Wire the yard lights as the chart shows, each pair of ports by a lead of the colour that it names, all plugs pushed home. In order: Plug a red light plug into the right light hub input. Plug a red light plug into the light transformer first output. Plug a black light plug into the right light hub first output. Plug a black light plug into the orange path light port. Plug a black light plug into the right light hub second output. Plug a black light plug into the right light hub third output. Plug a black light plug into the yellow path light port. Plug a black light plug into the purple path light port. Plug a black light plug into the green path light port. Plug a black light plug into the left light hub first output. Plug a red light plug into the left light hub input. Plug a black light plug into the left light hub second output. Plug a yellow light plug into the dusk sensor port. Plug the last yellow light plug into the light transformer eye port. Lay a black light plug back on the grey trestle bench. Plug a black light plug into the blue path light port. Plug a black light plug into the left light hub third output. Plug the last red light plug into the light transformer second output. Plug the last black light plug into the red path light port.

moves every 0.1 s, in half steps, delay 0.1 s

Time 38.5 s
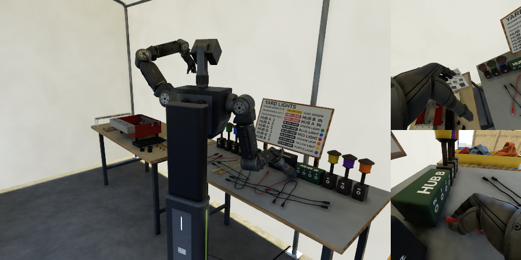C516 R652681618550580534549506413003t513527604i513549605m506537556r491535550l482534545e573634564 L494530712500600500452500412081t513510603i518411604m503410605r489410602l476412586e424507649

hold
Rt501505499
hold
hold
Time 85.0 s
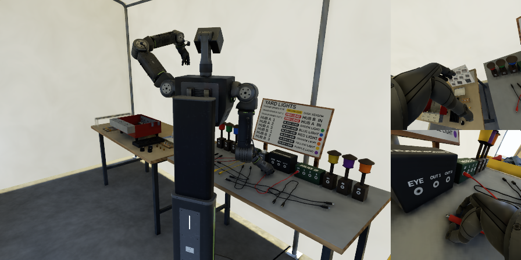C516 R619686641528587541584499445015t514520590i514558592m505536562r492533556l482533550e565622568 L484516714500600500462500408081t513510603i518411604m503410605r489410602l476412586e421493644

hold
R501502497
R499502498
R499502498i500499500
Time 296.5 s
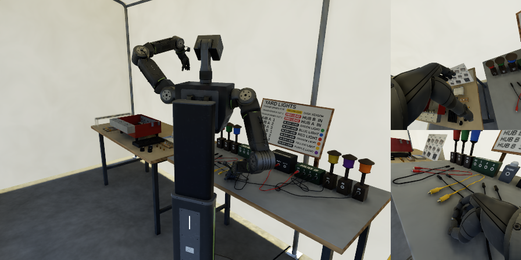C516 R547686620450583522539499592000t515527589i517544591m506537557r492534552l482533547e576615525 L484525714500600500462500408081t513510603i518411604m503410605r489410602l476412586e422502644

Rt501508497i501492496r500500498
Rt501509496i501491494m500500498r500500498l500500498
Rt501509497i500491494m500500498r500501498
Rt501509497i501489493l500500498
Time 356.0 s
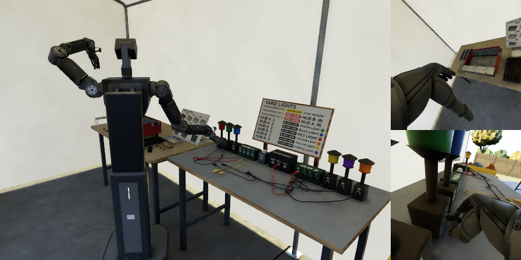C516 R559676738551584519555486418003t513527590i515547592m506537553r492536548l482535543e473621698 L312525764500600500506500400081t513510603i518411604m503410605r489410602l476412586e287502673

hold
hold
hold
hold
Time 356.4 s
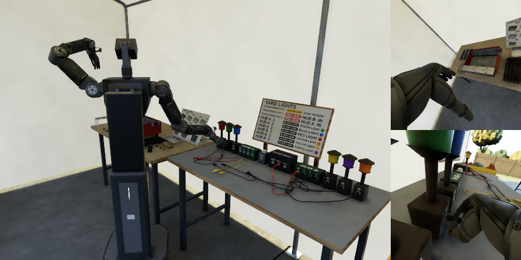C516 R559677738551584519555486418003t514526591i515547592m506537553r492536548l482535543e473622697 L313525764500600500506500400081t513510603i518411604m503410605r489410602l476412586e287502673

hold
hold
R499498498t502505498i501495498
R497498499t500501500i500499500
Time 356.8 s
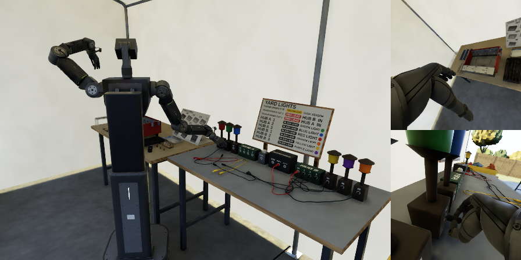C516 R559677738551584519555486418003t514526591i515546592m506537553r492536548l482535543e473622697 L313525764500600500506500400081t513510603i518411604m503410605r489410602l476412586e287502673

Rt500499500i500501500
Rt500498500i500501500
R496500495t500498499i500502499
R491500490t500497500i500502500
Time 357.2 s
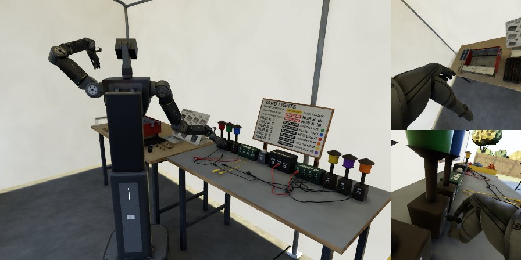C516 R558676738551584519555486418006t514525591i515548592m506537553r492536548l482535543e472622697 L313525764500600500506500400081t513510603i518411604m503410605r489410602l476412586e287502673

R486502488t500494500i499509499m500499502r500500501l500500501
R483502486t500497500m500500505r500499504l501498502
R484502488t501500500m500499506r500499503l500499504
R487502492m500500505r500498503l500499503
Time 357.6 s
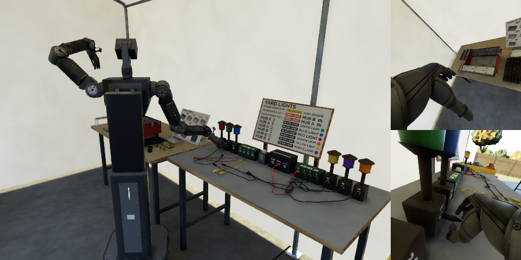C516 R556677736550584519555486418014t513520591i515556591m506537556r492535550l482533544e470623695 L313525764500600500506500400081t513510603i518411604m503410605r489410602l476412586e287502673

R494500494m500500504r500498503
Rm500500503l500500501
Rr500500502l500500501
Rl500500501
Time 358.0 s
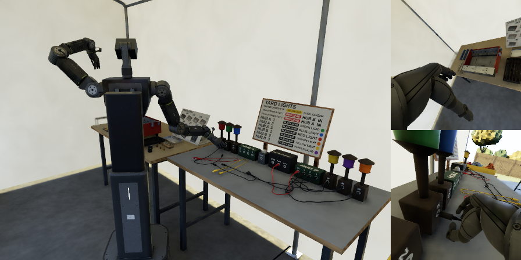C516 R555677736551584519555486418013t514521591i514557591m506536562r492533554l482533548e469624694 L313525764500600500506500400081t513510603i518411604m503410605r489410602l476412586e287502673

Rr500501502l500500503
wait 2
R501500497t500505500i500495501
R501502497
Ri501495500
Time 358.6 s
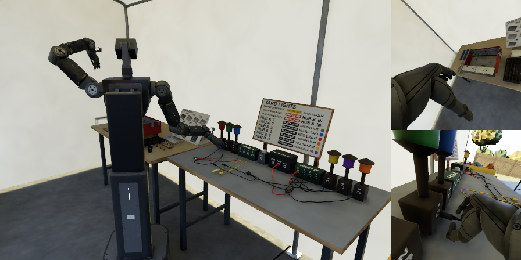C516 R555677735551584519555486418011t514522591i514556592m506536562r492534555l482533550e469624694 L313525764500600500506500400081t513510603i518411604m503410605r489410602l476412586e287502673

Ri501494500
Rt500501500i501494500
Rt500501500i500495500
Rt500502500i500494500
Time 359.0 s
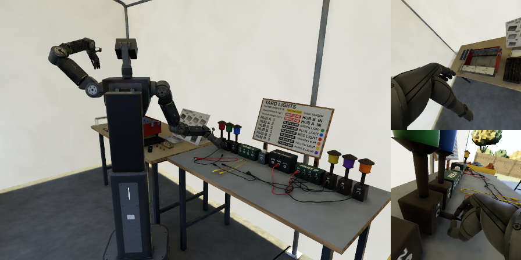C516 R555677735551584519555486418003t514527591i515549592m506536562r492534555l482533550e469624694 L313525764500600500506500400081t513510603i518411604m503410605r489410602l476412586e287502673

Rt500503500i501495499
Rt500504500
Rt501502498
R503498501t501506496i501494496m500500498r500500498l500500498
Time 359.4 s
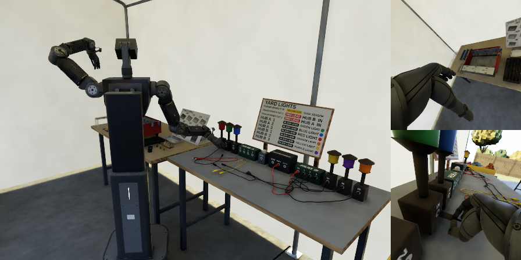C516 R555677735551584519555486418000t514528591i516545593m506536562r492534555l482533550e469624694 L313525764500600500506500400081t513510603i518411604m503410605r489410602l476412586e287502673

R505496503t501509495i501491494m500500497
R507496502t501506497i501494496r500500497l501500498
R509496503t501507497i501492495m500500497l501501498
R511498507t501508497i500491495r500500498
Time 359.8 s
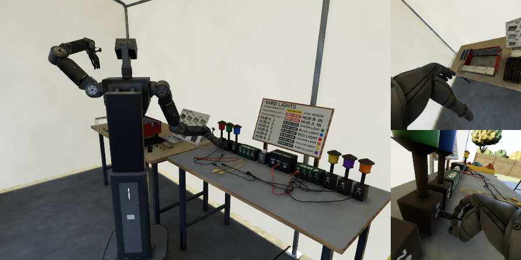C516 R555677735551584519555486418000t514530590i517544592m506536559r492534553l482533548e469624695 L312525763500600500506500400081t513510603i518411604m503410605r489410602l476412586e287502673

R511498507t502509496i502490494m500500497r500500498l500500498
R511498507i502491495r500500498l500500498
R511496507i502491495m500500497r500500498
R511498509r500500498l500500498
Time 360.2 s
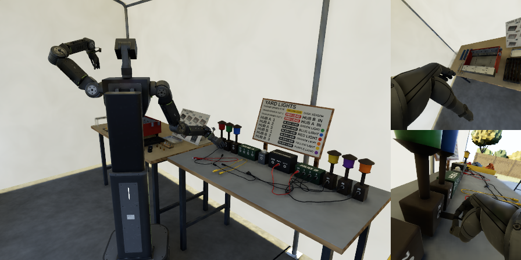C516 R556677736551584519555486418000t512531589i516543591m506537556r492534551l482534546e470623695 L312525764500600500506500400081t513510603i518411604m503410605r489410602l476412586e287502673

R514498510
R514498512m500501498r500501498l500500498
R516498512
R517498514
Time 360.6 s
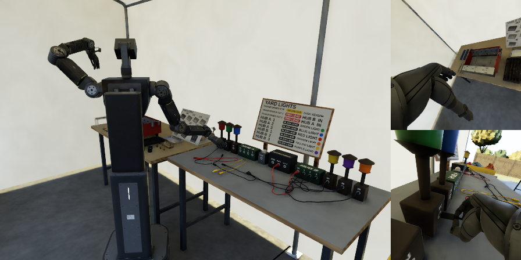C516 R556677736551584519555486418000t512531589i516543591m506537554r492534549l482534544e471623696 L312525763500600500506500400081t513510603i518411604m503410605r489410602l476412586e287502673

R504502501
R503502501r499501499l500501500
hold
hold
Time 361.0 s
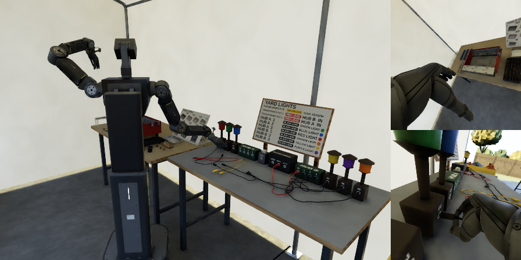C516 R556677736551584519555486418000t513531589i516542591m506538553r492535548l482534543e470623695 L312525763500600500506500400081t513510603i518411604m503410605r489410602l476412586e287502673

hold
hold
R501496502
R498496501t503504499i501497498m500500502r500500501l500500501
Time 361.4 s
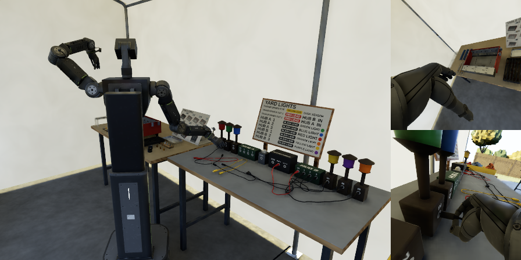C516 R556677736551584519555486418000t513532589i516542590m506538552r491536547l482535543e470623695 L312525764500600500506500400081t513510603i518411604m503410605r489410602l476412586e287502673

R498496501t502498500i499506500m500499506r500499503l500499503
Rt501493502i498512501m499499508r500499505l501497505
R497496499t501493502i498511501m499501507l501498505
R495496497t501494501i499508501m500500504
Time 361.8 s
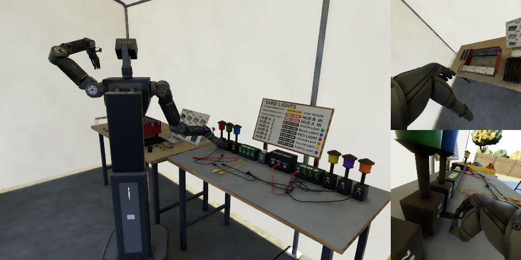C516 R556677736551584519555486418000t514529590i516548591m506536558r491535550l482533546e469624695 L313525764500600500506500400081t513510603i518411604m503410605r489410602l476412586e287502673

Rt500498500i499503500m500500502r500500502l500500502
R495498497i500500499
Ri500499500m500500501r500500502l500500501
hold
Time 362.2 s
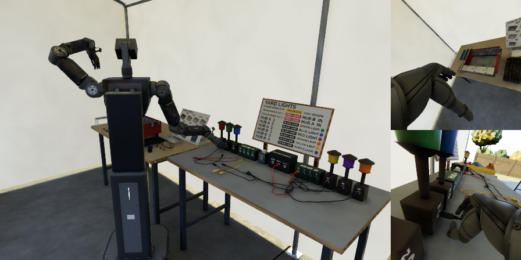C516 R555677736551584519555486418009t514524591i514555591m505537562r491535554l482532549e469624694 L313525764500600500506500400081t513510603i518411604m503410605r489410602l476412586e287502673

hold
Rr500499501
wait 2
R501496497
R502494499t500502500i500497500
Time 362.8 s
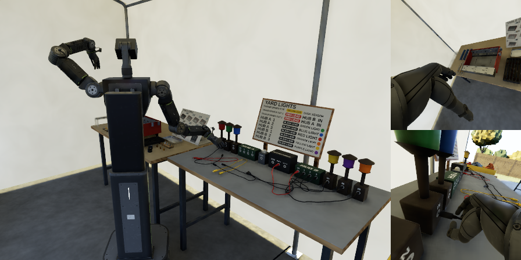C516 R555677736551584519555486418009t514524591i514555592m505537562r491534555l482532550e468624694 L313525764500600500506500400081t513510603i518411604m503410605r489410602l476412586e287502673

Rt500504500i500495500
Rt500504500i500495500
R499498498t500503500i501495500
Ri501495500
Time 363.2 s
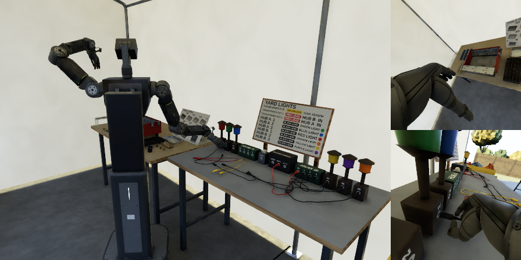C516 R555676736551584519555486418004t514527591i515551592m505537562r491534555l482532550e469624694 L313525764500600500506500400081t513510603i518411604m503410605r489410602l476412586e287502673

Rt500502500i501495500
Rt500503500
Rt500501498i500497498
Rt501504497i501495496m500500498r500500498l500501498
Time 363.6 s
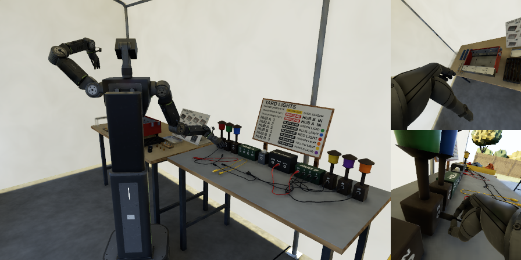C516 R555676736551584519555486418001t514528591i516547593m505537562r491534555l482532550e468624694 L313525764500600500506500400081t513510603i518411604m503410605r489410602l476412586e287502673

Rt501506496i501493495m500500497l501500498
Rt501502499i501497498r500500497l501500498
Rt501503499i501496498m500500497l501500498
Rr500500498l500500498
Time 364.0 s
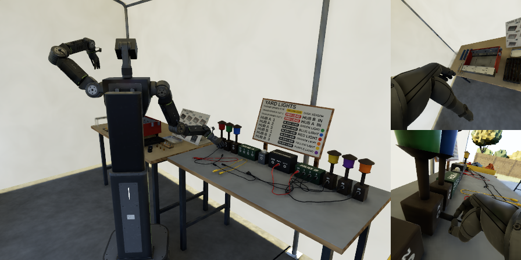C516 R555676736551584519555486418000t514530590i516545591m505537560r491534553l483533548e468624694 L313525764500600500506500400081t513510603i518411604m503410605r489410602l476412586e287502673

Rt501504499m500500497r500500498l500500498
Rr500500498l500500498
Rm500500497r500500498
Ri500495497r500501498l500501499
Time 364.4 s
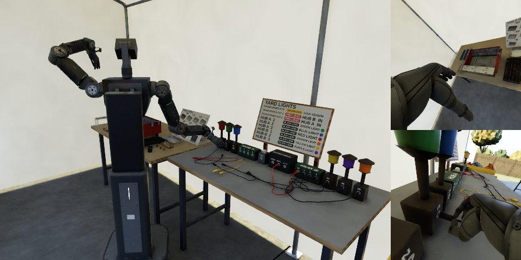C516 R555676736551584519555486418000t515530590i516545591m505537556r491534551l482533545e468624694 L313525764500600500506500400081t513510603i518411604m503410605r489410602l476412586e287502673

Rt501505498i501494497m500500498r500501498l500501499
Rt501504498i501495498m500501498l500501499
Rr500501499
R502500499t501505498i501494497r500501499l500501499
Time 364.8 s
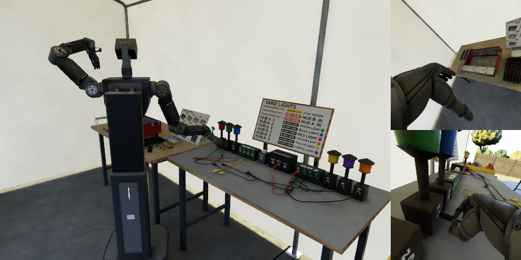C516 R555676736551584519555486418000t515530590i516545592m505537554r492534549l482534544e468624694 L313525764500600500506500400081t513510603i518411604m503410605r489410602l476412586e287502673

R503502501t501506497i501494496r500501499
R505502503t501507496i501493495r500501499
Rt501508496i501492495
R508500504t501509496
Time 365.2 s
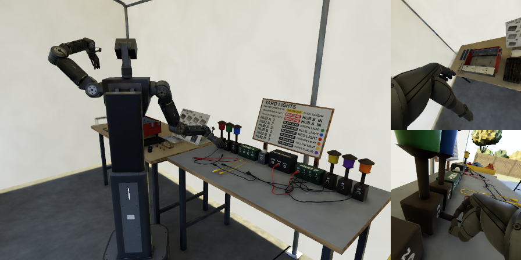C516 R555676736551584519555486418000t514530590i516545591m505538553r492536547l482535543e469624695 L312525764500600500506500400081t513510603i518411604m503410605r489410602l476412586e287502673

R511500507
R513500508
R515500508
R515502508
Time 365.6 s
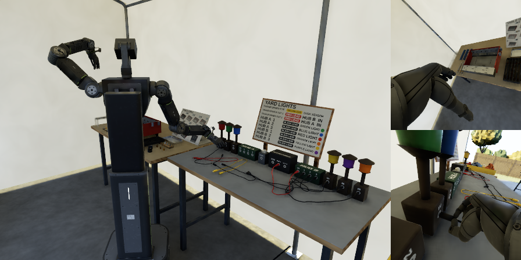C516 R556676736551584519555486418000t514530590i516545592m505538553r492536547l482535543e470623696 L312525763500600500506500400081t513510603i518411604m503410605r489410602l476412586e287502673

R513500508
R514500510
R514500512
R517500514
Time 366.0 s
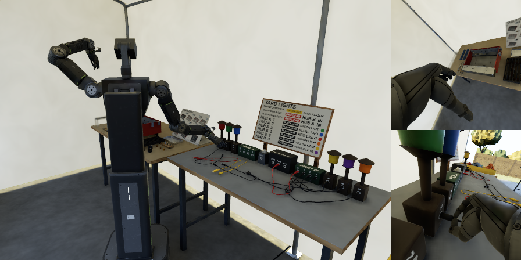C516 R556676737551584519555486418000t514530590i516546591m505538553r492536547l482535543e471623696 L312525763500600500506500400081t513510603i518411604m503410605r489410602l476412586e287502673

R518502517
R505504503500500500500
hold
hold
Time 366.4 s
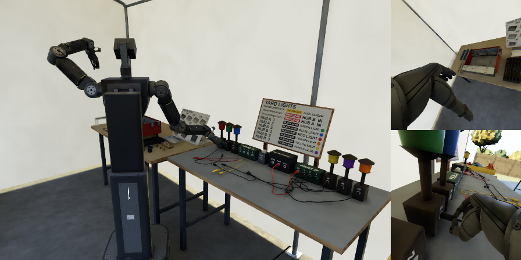C516 R556676737551584519555486417000t514531590i516546591m505538553r492536547l482535543e471622697 L312525763500600500506500400081t513510603i518411604m503410605r489410602l476412586e287502673

R505502503
hold
hold
R500500500500498500500
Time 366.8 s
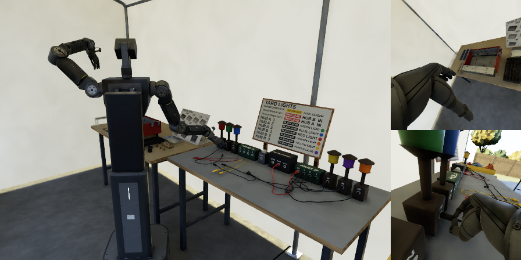C516 R556676737551584519555486417000t514531590i516546591m505538553r492536547l482535543e470623696 L312525764500600500506500400081t513510603i518411604m503410605r489410602l476412586e287502673

R497500497
R494500495
R494500494
R494500494
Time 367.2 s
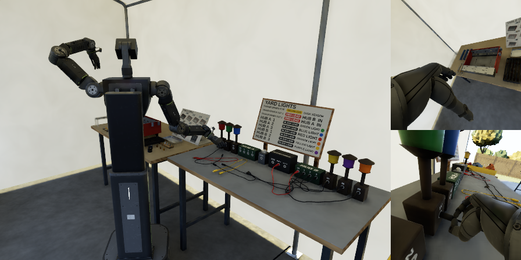C516 R555676737551584519555486418000t515531590i516546592m505538553r492536547l482535543e469624695 L313525764500600500506500400081t513510603i518411604m503410605r489410602l476412586e287502673

hold
hold
hold
Rt500505497i501494496
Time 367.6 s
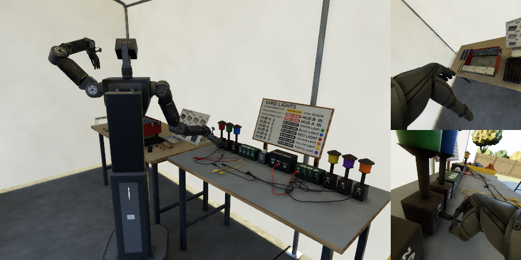C516 R555676736551584519555486418000t515531590i516545592m505538553r492536547l482535543e469624694 L313525764500600500506500400081t513510603i518411604m503410605r489410602l476412586e287502673

Rt500502498i501496497
hold
Rt500502499
Rm500500501
hold
Ri500497498
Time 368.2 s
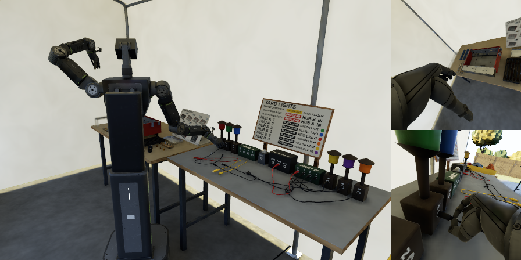C516 R555676736551584519555486418000t515530590i517545591m505538554r492536547l482535543e468624694 L313525764500600500506500400081t513510603i518411604m503410605r489410602l476412586e287502673

Rt500501500i500499500m500500499
Rt500499500i500501500m500500499
Rt500498500i500502500
Rt500497500i500503500
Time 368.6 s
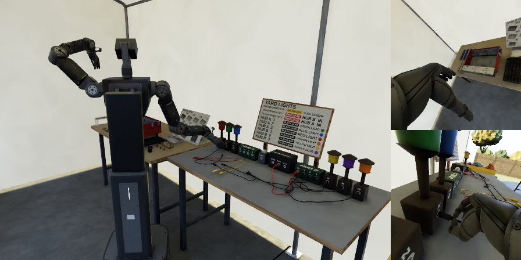C516 R555676736551584519555486418000t515530590i517546591m505538553r492536547l482535543e468624694 L313525764500600500506500400081t513510603i518411604m503410605r489410602l476412586e287502673

Rt500494500i499508500m500499503r500499502l500499502
Rt499489501i498512500m500499506r500499504l500499503
Rt499492501m500499506r500499503l501498503
Rt500496500m500500505r500498503l500499504
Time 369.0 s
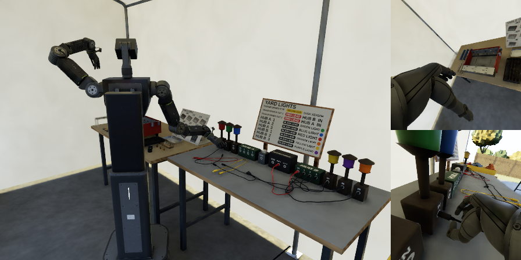C516 R555676736551584519555486418012t514522590i515555591m505537557r492535550l482534545e468624694 L313525764500600500506500400081t513510603i518411604m503410605r489410602l476412586e287502673

Ri499502500m500500504r500498503
R499496498l500500503
R499484496r500500502
R496472493r500501502
